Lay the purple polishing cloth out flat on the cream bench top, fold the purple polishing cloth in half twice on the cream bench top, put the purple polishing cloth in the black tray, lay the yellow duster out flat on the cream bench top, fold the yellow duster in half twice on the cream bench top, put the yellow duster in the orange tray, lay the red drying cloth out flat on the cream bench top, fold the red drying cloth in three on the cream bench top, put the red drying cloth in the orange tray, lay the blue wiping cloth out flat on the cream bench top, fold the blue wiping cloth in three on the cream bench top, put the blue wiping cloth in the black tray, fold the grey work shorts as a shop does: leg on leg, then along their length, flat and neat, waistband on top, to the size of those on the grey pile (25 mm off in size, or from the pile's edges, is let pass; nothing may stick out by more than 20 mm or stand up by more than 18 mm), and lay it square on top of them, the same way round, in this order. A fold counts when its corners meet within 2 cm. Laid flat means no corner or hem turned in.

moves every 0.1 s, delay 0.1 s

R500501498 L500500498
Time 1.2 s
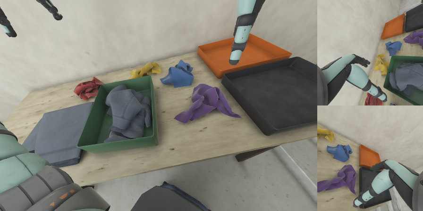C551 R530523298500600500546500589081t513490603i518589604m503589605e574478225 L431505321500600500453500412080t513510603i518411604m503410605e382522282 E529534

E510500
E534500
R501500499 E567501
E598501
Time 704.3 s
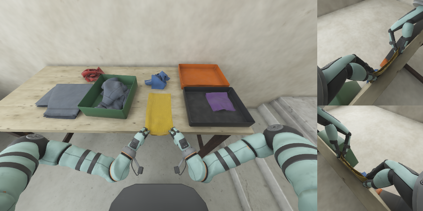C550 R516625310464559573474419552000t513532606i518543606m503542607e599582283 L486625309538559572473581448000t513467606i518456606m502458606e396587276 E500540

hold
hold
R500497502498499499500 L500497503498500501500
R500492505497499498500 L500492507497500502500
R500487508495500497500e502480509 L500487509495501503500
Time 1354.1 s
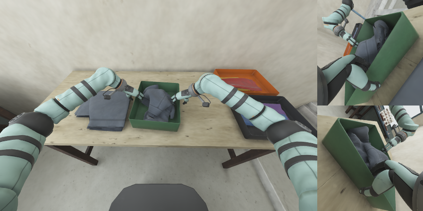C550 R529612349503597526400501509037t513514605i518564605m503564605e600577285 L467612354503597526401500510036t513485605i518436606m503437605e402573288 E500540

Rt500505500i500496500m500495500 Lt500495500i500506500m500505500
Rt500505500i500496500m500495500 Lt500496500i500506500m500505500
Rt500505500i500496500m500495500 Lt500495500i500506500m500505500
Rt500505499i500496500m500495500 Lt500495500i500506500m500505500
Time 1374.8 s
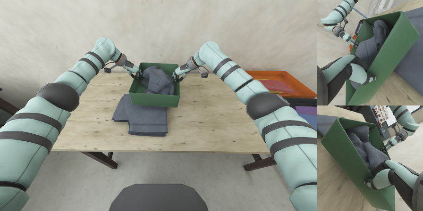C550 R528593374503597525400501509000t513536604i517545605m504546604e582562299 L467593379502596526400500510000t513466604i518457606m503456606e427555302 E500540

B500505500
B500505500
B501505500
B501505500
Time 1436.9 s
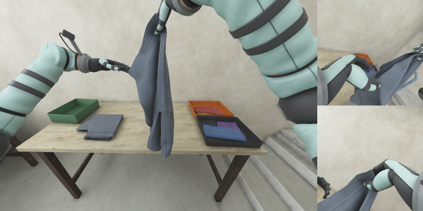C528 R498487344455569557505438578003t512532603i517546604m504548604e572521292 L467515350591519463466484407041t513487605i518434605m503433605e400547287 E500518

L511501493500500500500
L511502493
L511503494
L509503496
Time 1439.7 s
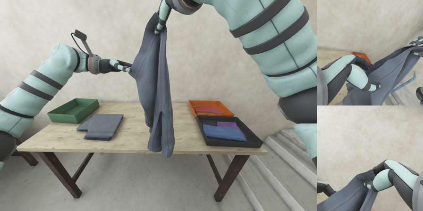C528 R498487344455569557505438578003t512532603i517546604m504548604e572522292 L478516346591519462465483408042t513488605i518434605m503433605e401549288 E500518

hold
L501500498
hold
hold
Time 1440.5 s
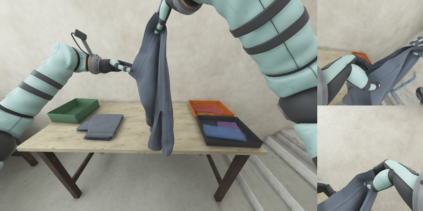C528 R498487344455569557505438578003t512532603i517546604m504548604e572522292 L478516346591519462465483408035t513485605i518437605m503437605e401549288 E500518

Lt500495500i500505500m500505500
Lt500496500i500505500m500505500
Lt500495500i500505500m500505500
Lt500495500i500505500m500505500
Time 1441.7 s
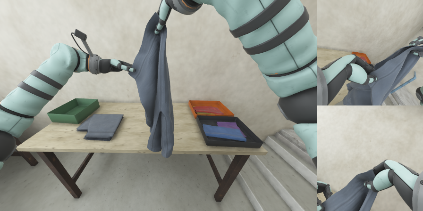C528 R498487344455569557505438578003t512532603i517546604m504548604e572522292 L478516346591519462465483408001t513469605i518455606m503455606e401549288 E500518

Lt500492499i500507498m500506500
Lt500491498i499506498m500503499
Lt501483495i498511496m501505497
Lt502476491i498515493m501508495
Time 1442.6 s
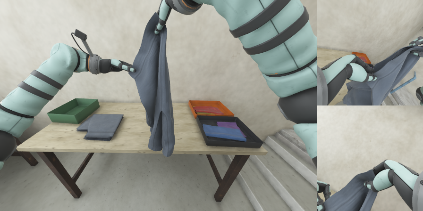C528 R498487344455569557505438578003t512532603i517546604m504548604e572522292 L478516346591519462465483408000t512467606i518457606m503457606e401549288 E500518

hold
hold
hold
hold
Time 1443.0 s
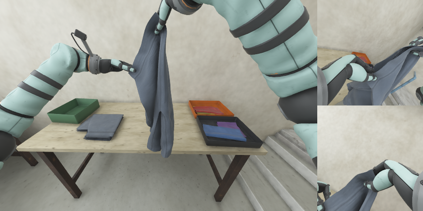C528 R498487344455569557505438578003t512532603i517546604m504548604e572522292 L478516346591519462465483408000t512467606i518457606m503457606e401549288 E500518

R502502497500499501500 L500497497503500502500
R503505495499498503500 L498493495506499505500
R506508494498496505500 L496489494508498508500
R508511493498495506500 L495487492510498510500
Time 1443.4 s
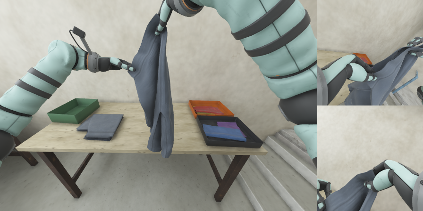C528 R499488344453568556505439579003t512532603i517546604m504548604e574523292 L477514346590524464466486407000t512467606i518457606m503457606e401547287 E500518

R508512493497495506500 L496486492511497510500
R507512494497494506500 L496486492512497510500
R507512494497494506500 L495485491512498511500
R507512494497495506500 L494485491511498511500
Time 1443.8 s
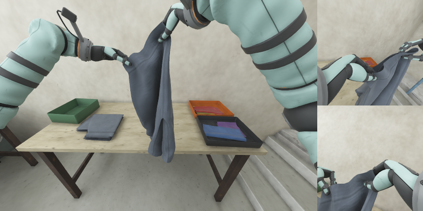C528 R501493341442565549504442582003t512532603i517546604m504548604e580529293 L475509343586543473471497404000t512467606i518457606m503457606e400540286 E500518

R507512494497495506500 L495485492511498510500
R507512493497494506500 L495486492512498510500
R506512493497494506500 L497486491512497510500
R505511493497495507500 L499484490512496510500
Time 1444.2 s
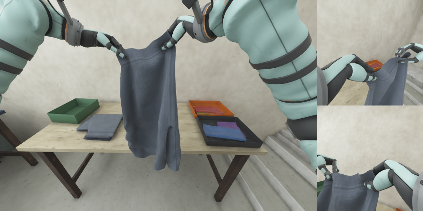C528 R504498339432561541503446584003t512532603i517546604m504548604e586536293 L472503341578560485474510404000t512467606i518457606m503457606e400533283 E500518

R504508493496494506500 L504483490511495510500
R503506493495493505500 L510481489511494509500
R502506492495493506500 L513481488512494508500
R502505491495494506500 L513480488512494508500
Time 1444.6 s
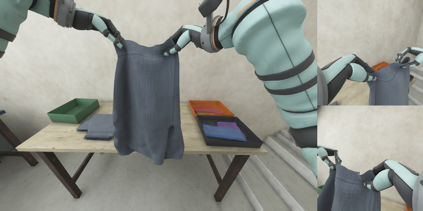C528 R505502336423556531500452588002t511532603i517546604m504548604e590542292 L473495337569573502478523405000t512467606i518457606m503457606e401525281 E500518

R502505491494494505500 L513480488512493508500
R501506491494493506500 L513480487512493508500
R501506492495493506500 L512481488512494508500
R501506492495493505500 L512482489511494508500
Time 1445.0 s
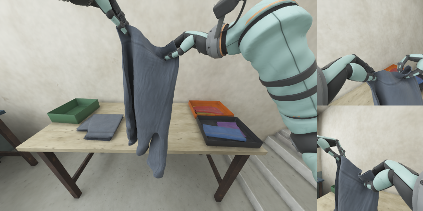C528 R505504332416551518495459591002t511532603i517546604m504548604e593547292 L479487333558579522484538409000t512467606i518457606m503457606e405517279 E500518

R501505493496495504500 L510486491509495506500
R501504494497496503500 L507490492507496504500
L503495495504498502500
R499501498
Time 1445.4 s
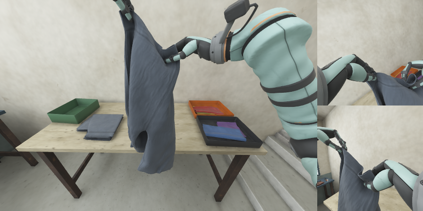C528 R506506329412546508490464593002t512532603i517546604m504548604e594550291 L483480330548580537487548414000t512467606i518457606m503457606e409511278 E500518

L499499498500500500500
hold
hold
hold
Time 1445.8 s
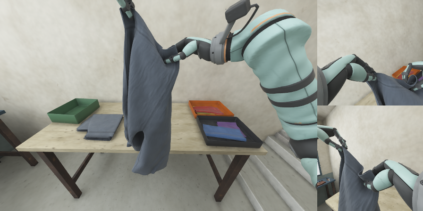C528 R506506329412546508490465593002t512532604i517546604m504548604e594551291 L483480330547580538487549414000t512467606i518457606m503457606e409511278 E500518

R500501498t502510497i500495498m499500500
Rt501493501i501511502m499513502
Rt501473502i501528502m500522502
Rt500466501i501532500m500525501
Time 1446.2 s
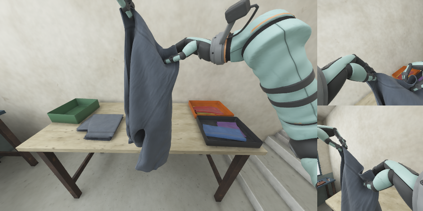C528 R505506329412546508490465593006t512531604i517549605m503551605e594551291 L483480330547580538487549414000t512467606i518457606m503457606e409511278 E500518

R500500499500500501500m500520499
Rm500512499
R500501498m500506499
hold
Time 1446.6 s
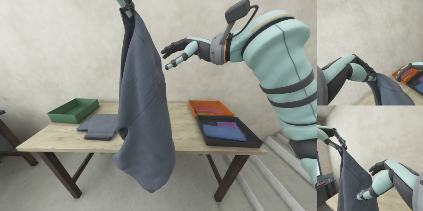C528 R505506329411545508490465593067t512499605i518580605m503578606e594551291 L483480330547580538487549414000t512467606i518457606m503457606e409511278 E500518

hold
hold
hold
hold
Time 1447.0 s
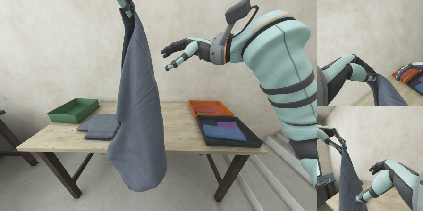C528 R505506329411545508490465593071t512497605i518581605m503581605e594551291 L483480330547580538487549414000t512467606i518457606m503457606e409511278 E500518

hold
hold
hold
hold
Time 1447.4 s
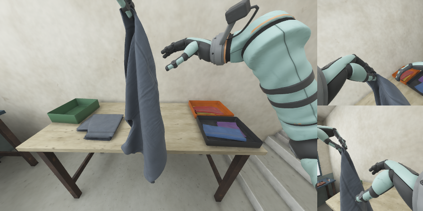C528 R505506329411545508490465593071t512497605i518581605m503581605e594551291 L483480330547580538487549414000t512467606i518457606m503457606e409511278 E500518

hold
R499500499
hold
hold
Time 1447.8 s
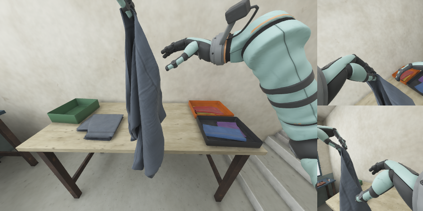C528 R505506329411545508490465593071t512497605i518581605m503581605e594551291 L483480330547580538487549414000t512467606i518457606m503457606e409511278 E500518

R500501498
hold
R501500498
R506498499
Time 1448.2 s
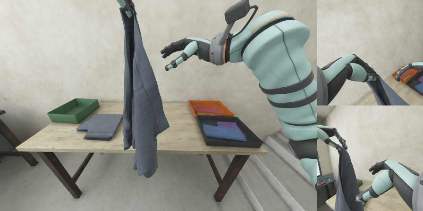C528 R505506329411545508490465593071t512497605i518581605m503581605e594551291 L483480330547580538487549414000t512467606i518457606m503457606e409511278 E500518

R511495498
R517492497
R521490496
R522489496
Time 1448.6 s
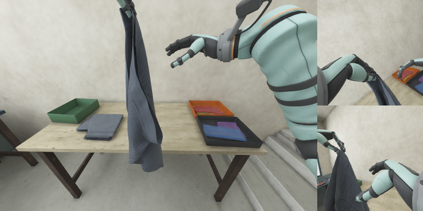C528 R510504329411545508490465593071t512497605i518581605m503581605e597550290 L483480330547580538487549414000t512467606i518457606m503457606e409511278 E500518

R522493496
R520507496500500499500
R519521495499499498500
R519529494499498498500
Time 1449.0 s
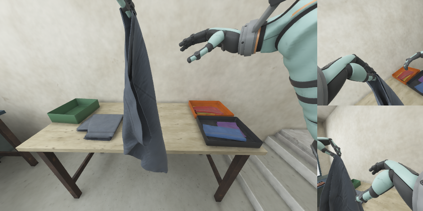C528 R520502328411546508490465593071t512497605i518581605m503581605e603550286 L483480330547580538487549414000t512467606i518457606m503457606e409511278 E500518

R518532494499498498500e515526487
R517533494
R516534495499499498500
R515535495498498498500
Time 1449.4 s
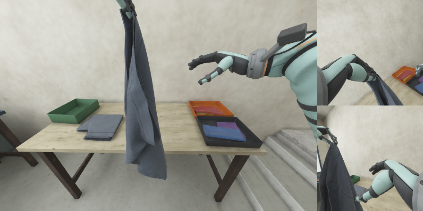C528 R529518326412548505487467593071t512497605i518581605m503581605e612564277 L483480330547580538487549414000t512466606i518457606m503457606e409511278 E500518

R515534495498498498500
R516534495499498497500e508525483
R516534495499498498500 Le502501503
R516534495499498498500
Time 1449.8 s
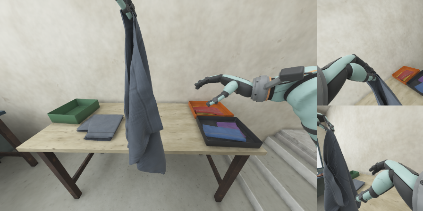C528 R535531324414550503484468594071t512497605i518581605m503581605e616573271 L483480331547580538487549414000t512466606i518457606m503457606e409511278 E500518

R516533496499499498500
R512526496499499498500
R508518497
R503509498499499499500
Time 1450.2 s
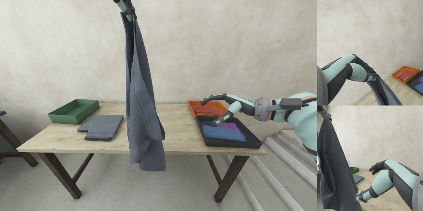C528 R542545323415552500482470594071t512497605i518581605m503581605e618584263 L483481331547580538487549414000t512466606i518457606m503457606e409512279 E500518

R500503498
hold
hold
hold
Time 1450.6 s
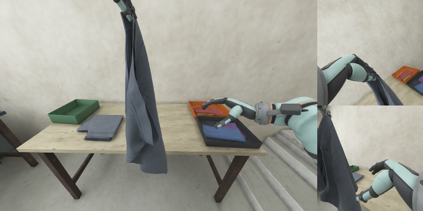C528 R543548323415553499481471594071t512497605i518581605m503581605e619585262 L483481331547580538487549414000t512466606i518457606m503457606e409512279 E500518

hold
hold
hold
hold
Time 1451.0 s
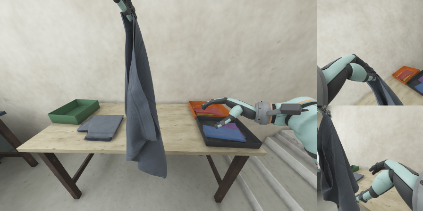C528 R543548323415553499481471594071t512497605i518581605m503581605e619585262 L483481331547580538487549414000t512466606i518457606m503457606e409512279 E500518

hold
hold
hold
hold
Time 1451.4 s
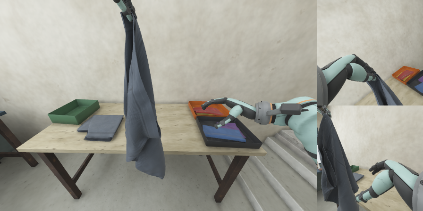C528 R543548323415553499481471594071t512497605i518581605m503581605e619585262 L483481331547580538487549414000t512466606i518457606m503457606e409512279 E500518

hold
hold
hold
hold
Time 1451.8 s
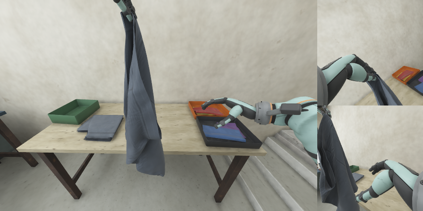C528 R543548323415553499481471594071t512497605i518581605m503581605e619585262 L483481331547580538487549414000t512466606i518457606m503457606e409512279 E500518

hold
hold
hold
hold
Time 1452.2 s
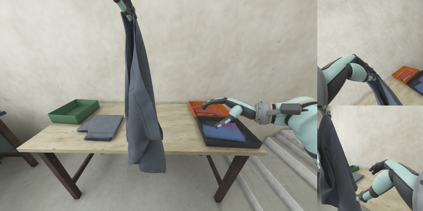C528 R543548323415553499481471594071t512497605i518581605m503581605e619585262 L483481331547580538487549414000t512466606i518457606m503457606e409512279 E500518

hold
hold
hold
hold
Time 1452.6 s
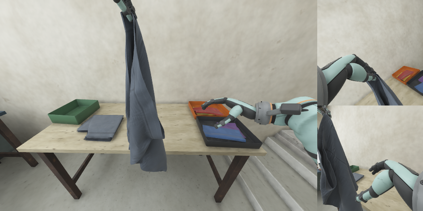C528 R543548323415553499481471594071t512497605i518581605m503581605e619585262 L483481331547580538487549414000t512466606i518457606m503457606e409512279 E500518

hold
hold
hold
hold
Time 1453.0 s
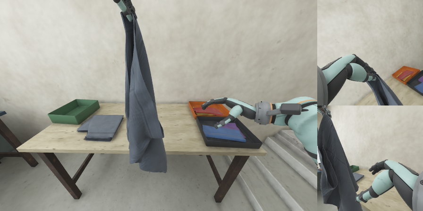C528 R543548323415553499481471594071t512497605i518581605m503581605e619585262 L483481331547580538487549414000t512466606i518457606m503457606e409512279 E500518

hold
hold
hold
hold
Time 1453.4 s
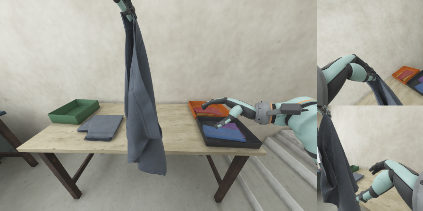C528 R543548323415553499481471594071t512497605i518581605m503581605e619585262 L483481331547580538487549414000t512466606i518457606m503457606e409512279 E500518

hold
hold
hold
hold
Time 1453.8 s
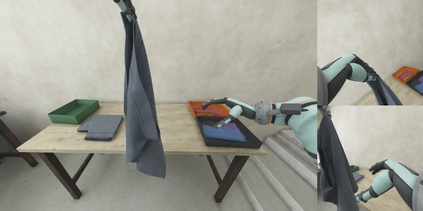C528 R543548323415553499481471594071t512497605i518581605m503581605e619585262 L483481331547580538487549414000t512466606i518457606m503457606e409512279 E500518

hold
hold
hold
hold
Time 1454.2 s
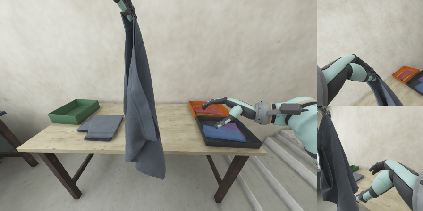C528 R543548323415553499481471594071t512497605i518581605m503581605e619585262 L483481331547580538487549414000t512466606i518457606m503457606e409512279 E500518

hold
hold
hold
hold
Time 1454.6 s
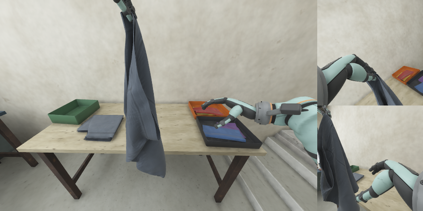C528 R543548323415553499481471594071t512497605i518581605m503581605e619585262 L483481331547580538487549414000t512466606i518457606m503457606e409512279 E500518

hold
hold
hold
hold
